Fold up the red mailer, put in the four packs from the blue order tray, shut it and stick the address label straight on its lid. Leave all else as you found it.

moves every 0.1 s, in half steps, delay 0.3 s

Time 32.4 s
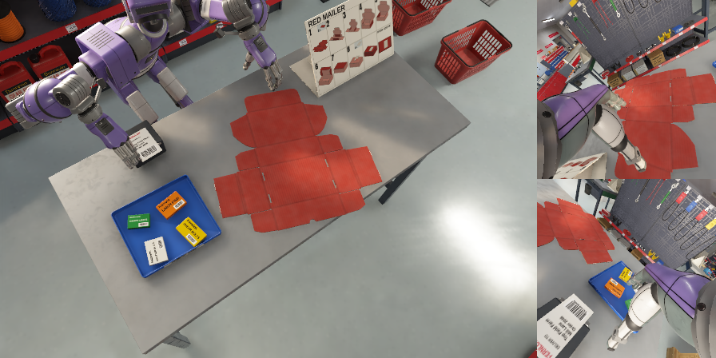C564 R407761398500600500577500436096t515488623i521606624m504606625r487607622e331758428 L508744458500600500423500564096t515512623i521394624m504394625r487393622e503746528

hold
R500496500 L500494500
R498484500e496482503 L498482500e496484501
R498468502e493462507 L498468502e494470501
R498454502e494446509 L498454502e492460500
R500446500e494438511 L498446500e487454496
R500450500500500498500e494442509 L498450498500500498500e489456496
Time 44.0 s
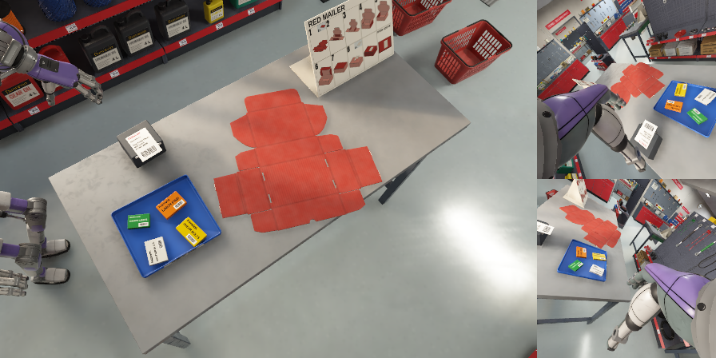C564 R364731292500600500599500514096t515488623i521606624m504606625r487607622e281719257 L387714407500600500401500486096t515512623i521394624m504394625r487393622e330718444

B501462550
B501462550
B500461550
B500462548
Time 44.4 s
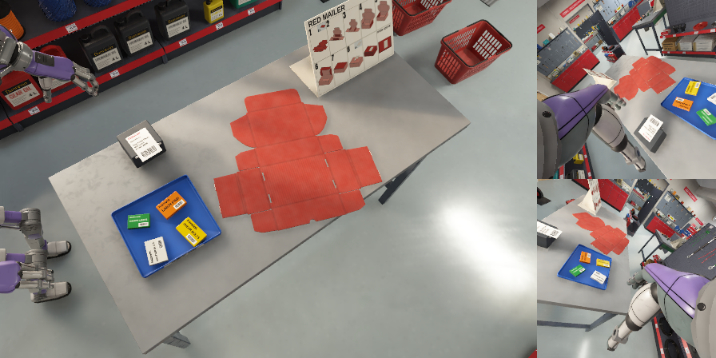C564 R377731294500600500596500528096t515488623i521606624m504606625r487607622e300719248 L384713411500600500404500472096t515512623i521394624m504394625r487393622e322718440

B500464546
B500466544
B500468542
B500471538
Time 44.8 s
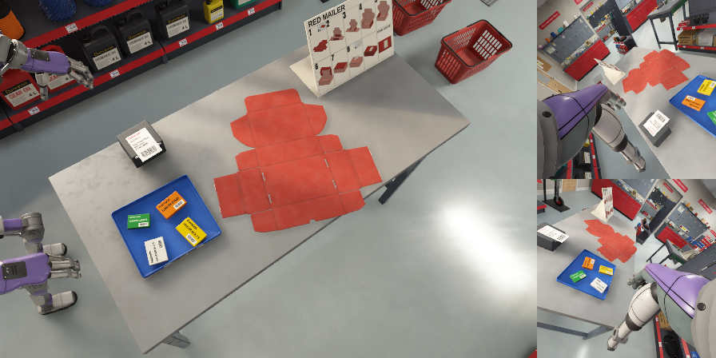C564 R391731298500600500591500542096t515488623i521606624m504606625r487607622e321719242 L380713414500600500409500458096t515512623i521394624m504394625r487393622e314718435

B500474534
B500477528
B500481523
B500486518
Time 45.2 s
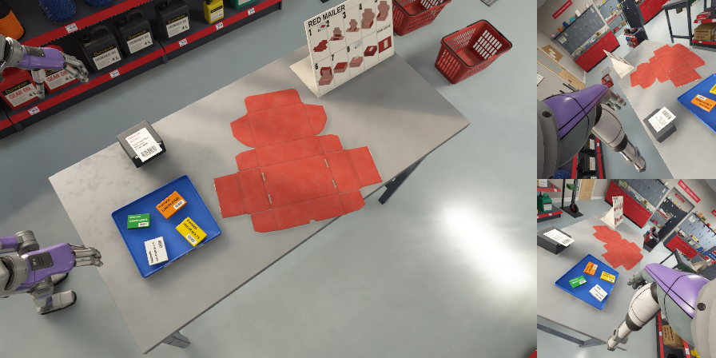C564 R401731303500600500585500553096t515488623i521606624m504606625r487607622e339719239 L377714417500600500415500447096t515512623i521394624m504394625r487393622e309718429

B500490513
B500494508
hold
B500499500
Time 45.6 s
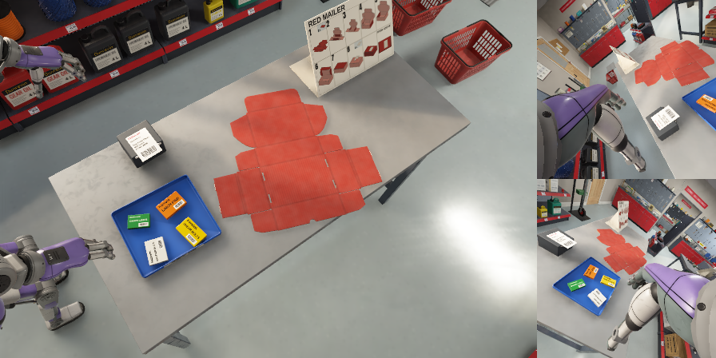C564 R407731306500600500582500558096t515488623i521606624m504606625r487607622e350719238 L375714418500600500418500442096t515512623i521394624m504394625r487393622e306718426

B500497500
B500493500
B500490500
B500488500
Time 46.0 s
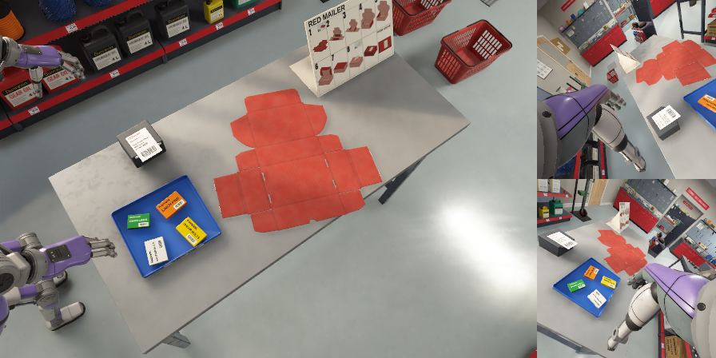C564 R408731306500600500581500559096t515488623i521606624m504606625r487607622e353719237 L375714419500600500419500441096t515512623i521394624m504394625r487393622e306718425

B500486500
B500484500
B500482500
B500479500
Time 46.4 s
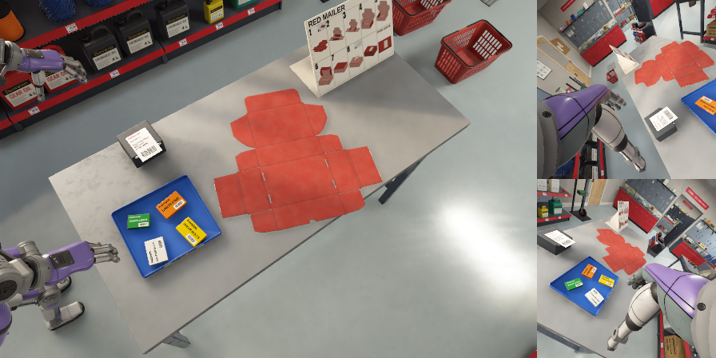C564 R410731303500600500581500559096t515488623i521606624m504606625r487607622e355719235 L377714416500600500419500441096t515512623i521394624m504394625r487393622e308718422

B500477500
B500476500
B500474500
B500472500
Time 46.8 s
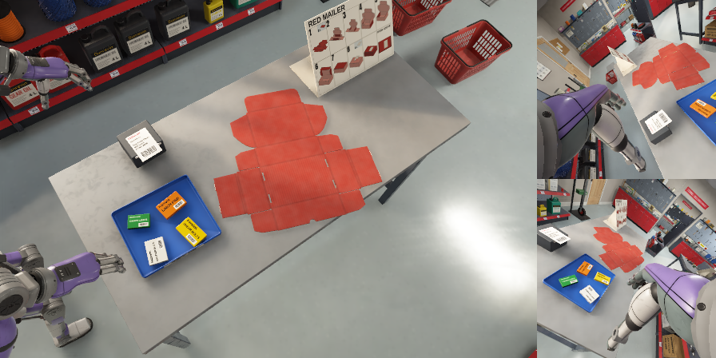C564 R415731296500600500581500559096t515488623i521606624m504606625r487607622e359719228 L382714409500600500419500441096t515512623i521394624m504394625r487393622e312718416

B500470500
B500468500
B500466500
B500465500
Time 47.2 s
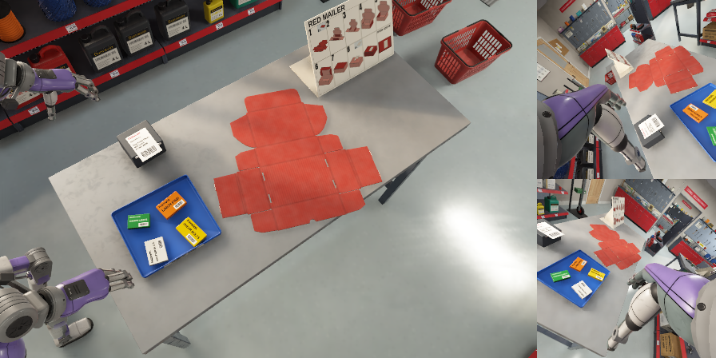C564 R421731287500600500581500559096t515488623i521606624m504606625r487607622e366719220 L389714400500600500419500441096t515512623i521394624m504394625r487393622e319718407

B500464500
B500463500
B500462500
B500460500
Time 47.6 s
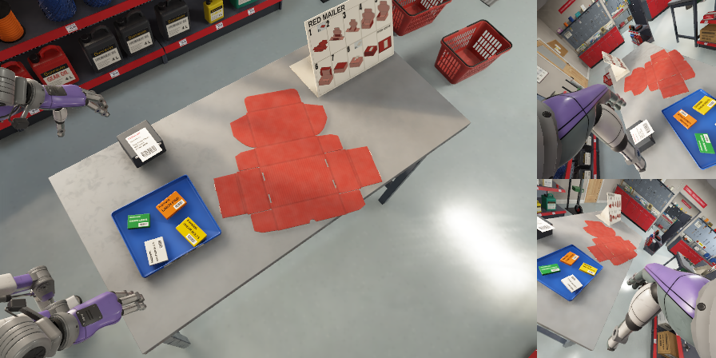C564 R430731276500600500581500559096t515488623i521606624m504606625r487607622e374719208 L397714388500600500419500441096t515512623i521394624m504394625r487393622e327718396

B500460500
B500460500
B500460500
B500459500
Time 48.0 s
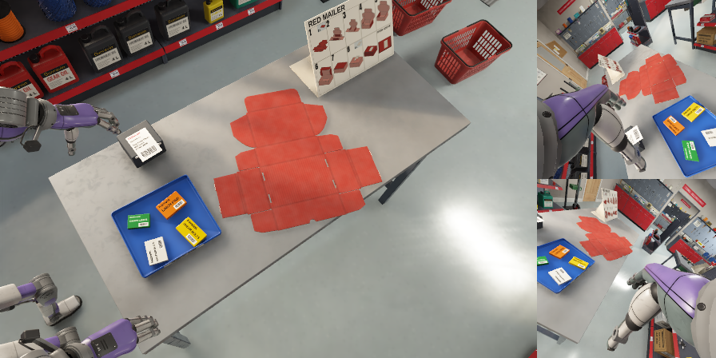C564 R440731262500600500581500559096t515488623i521606624m504606625r487607622e383719195 L407714375500600500419500441096t515512623i521394624m504394625r487393622e336718383

B500459500
B500458500
B500459500
B500459500
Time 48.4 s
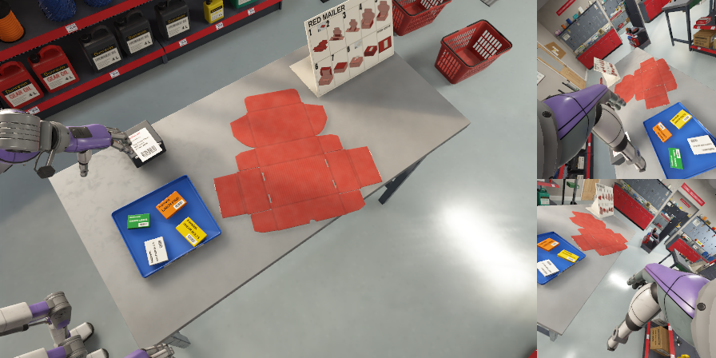C564 R450731248500600500581500559096t515488623i521606624m504606625r487607622e393719181 L417714361500600500419500441096t515512623i521394624m504394625r487393622e346718369

B500459500
B500460500
B500460500
B500461500
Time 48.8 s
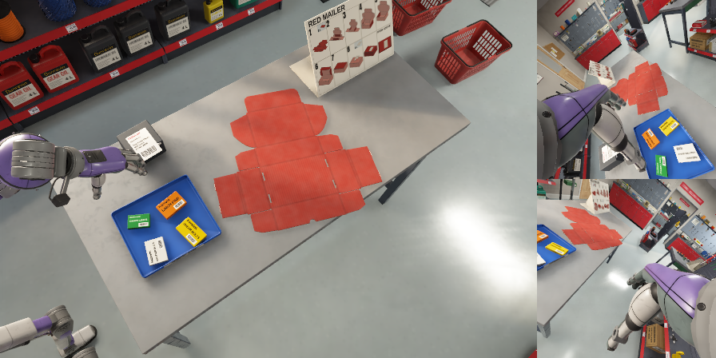C564 R460731234500600500581500559096t515488623i521606624m504606625r487607622e404719167 L427714347500600500419500441096t515512623i521394624m504394625r487393622e357718354

B500463500
B500463500
B500464500
B500466500
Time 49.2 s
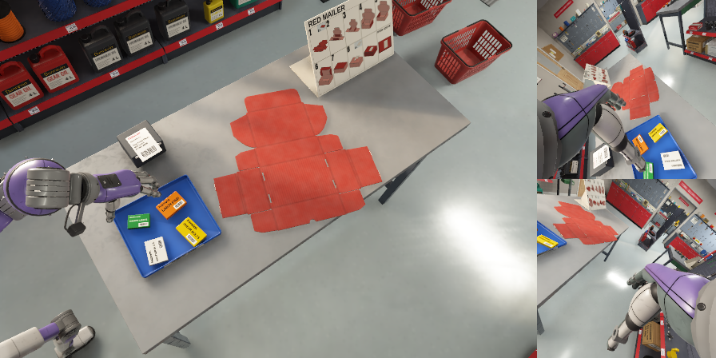C564 R470731220500600500581500559096t515488623i521606624m504606625r487607622e413719153 L437714333500600500419500441096t515512623i521394624m504394625r487393622e366718341

B500468500
B500469500
B500471500
B500472500
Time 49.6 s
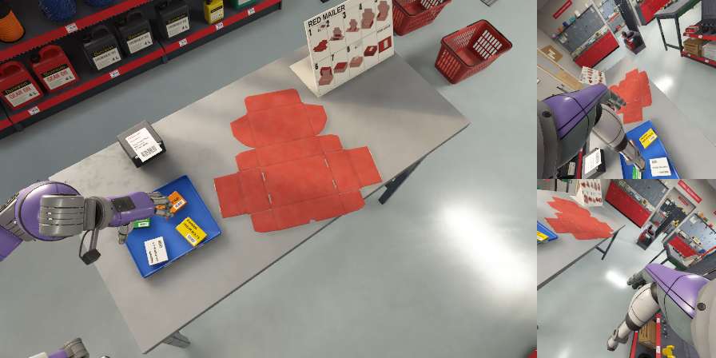C564 R479731208500600500581500559096t515488623i521606624m504606625r487607622e422719141 L446714321500600500419500441096t515512623i521394624m504394625r487393622e375718328

B500474500
B500476500
B500478500
B500480500
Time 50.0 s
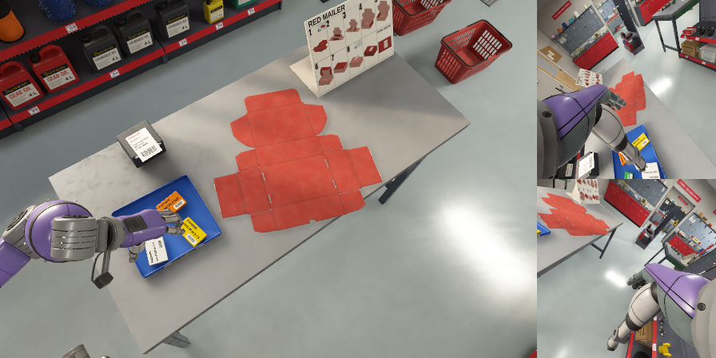C564 R486731198500600500581500559096t515488623i521606624m504606625r487607622e430719131 L453714311500600500419500441096t515512623i521394624m504394625r487393622e383718318

B500482500
B500485500
B500487500
B500490500
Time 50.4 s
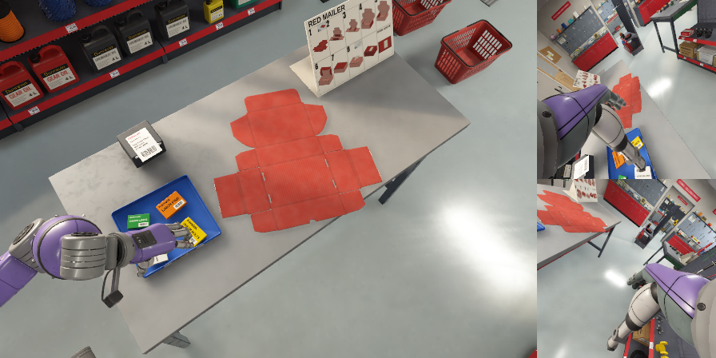C564 R491731191500600500581500559096t515488623i521606624m504606625r487607622e435719123 L458714304500600500419500441096t515512623i521394624m504394625r487393622e388718310

B500492500
B500494500
hold
B500498501
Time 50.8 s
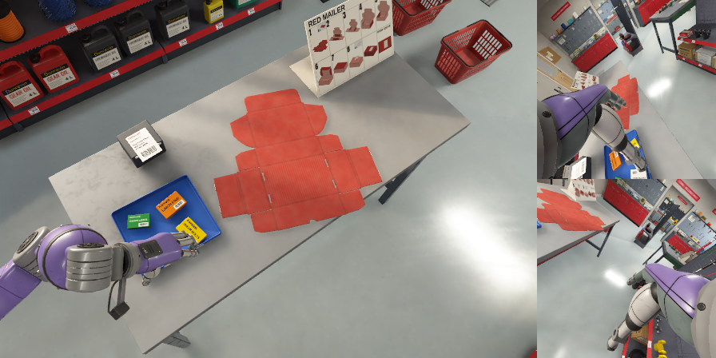C564 R494731187500600500581500559096t515488623i521606624m504606625r487607622e439719118 L461714299500600500419500441096t515512623i521394624m504394625r487393622e392718306

B500498502
B500496505
B501493508
B502491511
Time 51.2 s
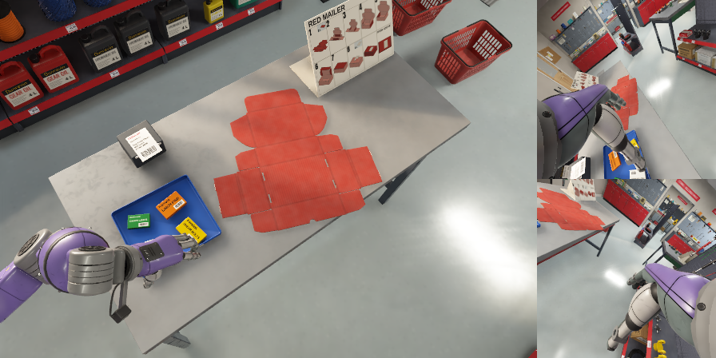C564 R495731186500600500581500559096t515488623i521606624m504606625r487607622e440719117 L462714299500600500419500441096t515512623i521394624m504394625r487393622e393718304

B502488514
B502486517
B503483520
B503481522
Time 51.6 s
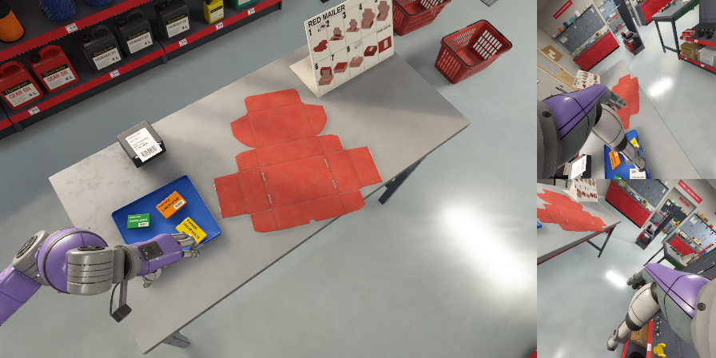C564 R497731188500600500579500561096t515488623i521606624m504606625r487607622e443719117 L461713299500600500421500439096t515512623i521394624m504394625r487393622e392718304

B503479525
B504477528
B505475530
B505473532
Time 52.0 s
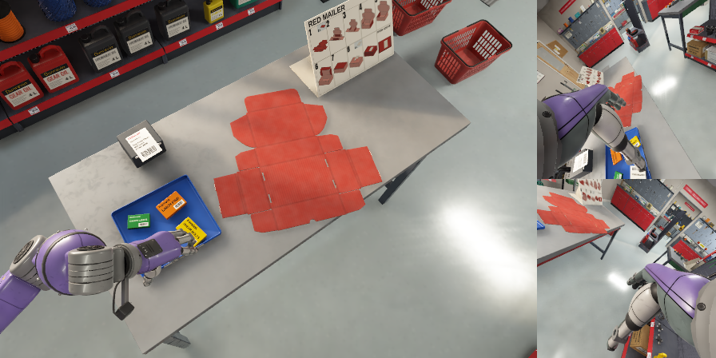C564 R503731191500600500576500565096t515488623i521606624m504606625r487607622e453719118 L461714301500600500424500435096t515512623i521394624m504394625r487393622e392718301

B505471534
B505469536
B506467539
B506467540
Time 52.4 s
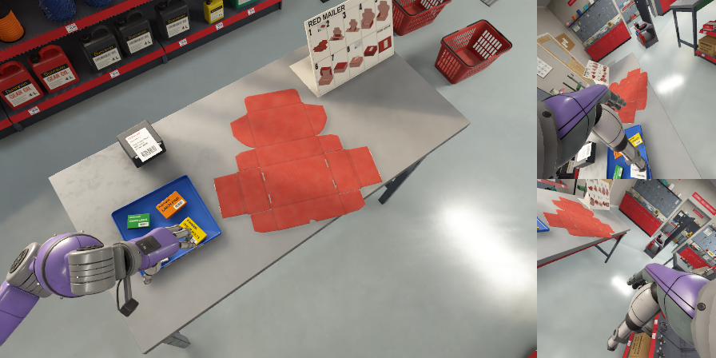C564 R512731198500600500569500572096t515488623i521606624m504606625r487607622e468719120 L460714303500600500431500428096t515512623i521394624m504394625r487393622e391718297

B506465543
B507464544
B507462545
B507461546
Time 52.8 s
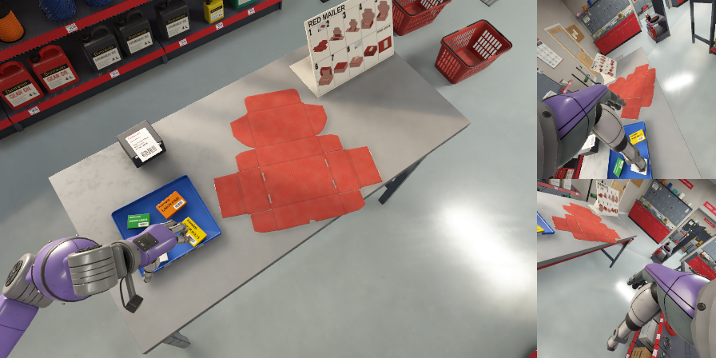C564 R522731207500600500561500580096t515488623i521606624m504606625r487607622e487719124 L458714305500600500439500421096t515512623i521394624m504394625r487393622e390718292

B507461547
B508461547
B508459549
B508459549
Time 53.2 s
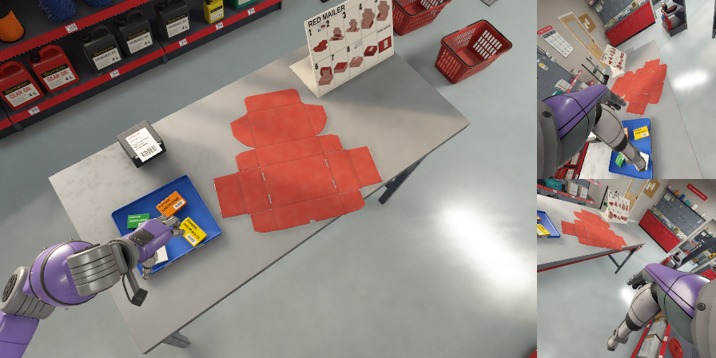C564 R533731218500600500549500587096t515488623i521606624m504606625r487607622e508719132 L456714307500600500451500413096t515512623i521394624m504394625r487393622e390718285

B508459549
B508459549
B508459550
B508459549
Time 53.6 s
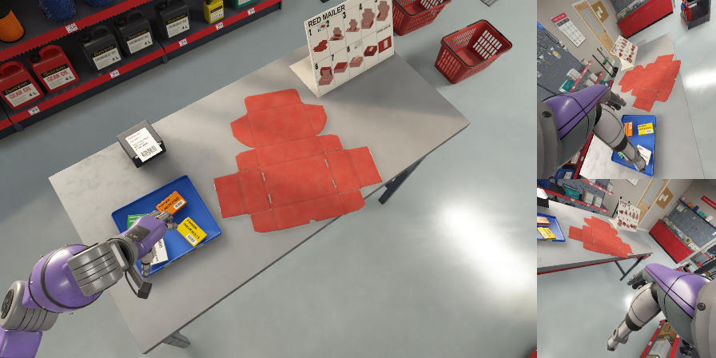C564 R542731233500600500536500593096t515488623i521606624m504606625r487607622e530719144 L453714310500600500463500407096t515512623i521394624m504394625r487393622e392718278

B507459549
B507460548
B507461547
B507462545
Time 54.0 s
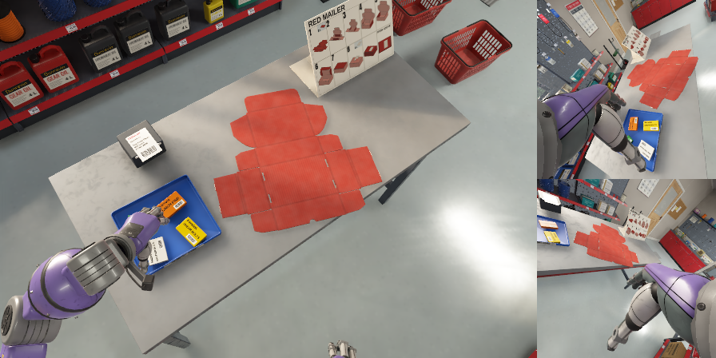C564 R549731249500600500523500597096t515488623i521606624m504606625r487607622e550719159 L450714312500600500477500403096t515512623i521394624m504394625r487393622e394718272

B507462545
B507464543
B507465542
B506467540
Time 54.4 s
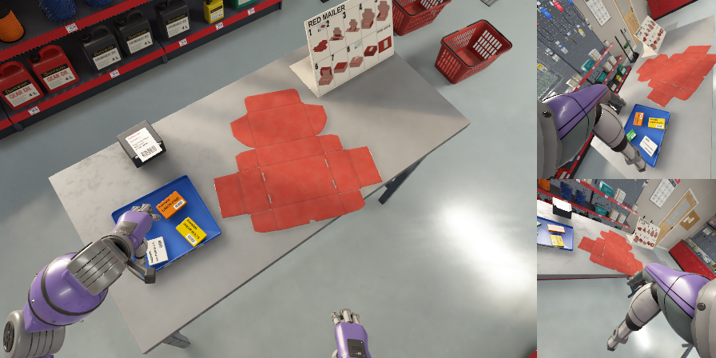C564 R553731264500600500509500600096t515488623i521606624m504606625r487607622e567719175 L447714313500600500491500400096t515512623i521394624m504394625r487393622e397718266

B506468538
B505470537
B505471535
B505473533
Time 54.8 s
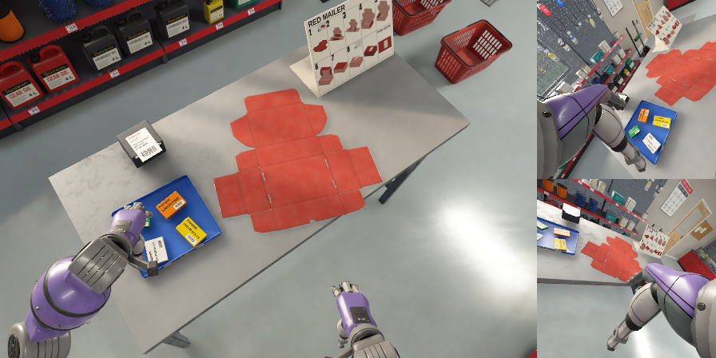C564 R556731279500600500497500600096t515488623i521606624m504606625r487607622e581719193 L444714314500600500503500400096t515512623i521394624m504394625r487393622e400718261

B504475529
B504477528
B504479525
B503481523
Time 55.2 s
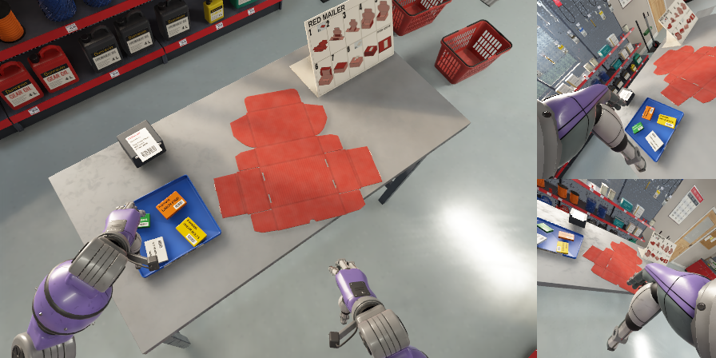C564 R556731291500600500487500599096t515488623i521606624m504606625r487607622e590719208 L442714315500600500513500401096t515512623i521394624m504394625r487393622e403718257

B502483520
B502485517
B502488514
B502491511
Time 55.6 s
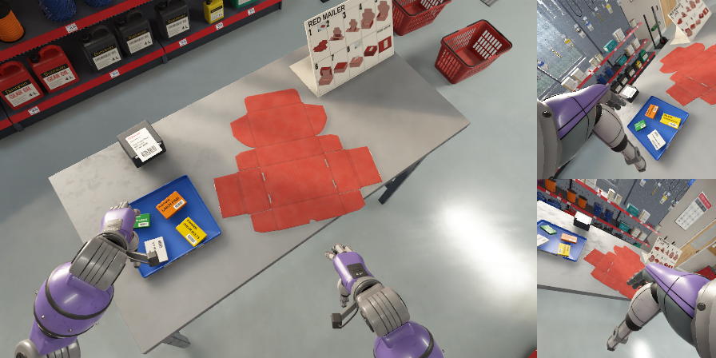C564 R556731299500600500479500598096t515488623i521606624m504606625r487607622e596719220 L440714315500600500521500402096t515512623i521394624m504394625r487393622e405718255

B501493508
B501496505
hold
B500499501
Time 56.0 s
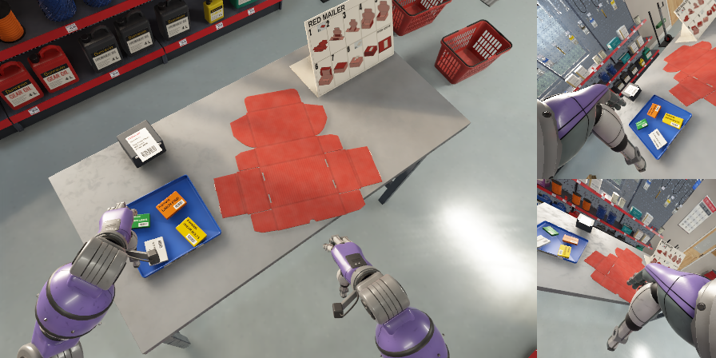C564 R555731304500600500476500597096t515488623i521606624m504606625r487607622e599719227 L439714315500600500524500403096t515512623i521394624m504394625r487393622e407718253

B501496500
B502493500
B503491500
B504488500
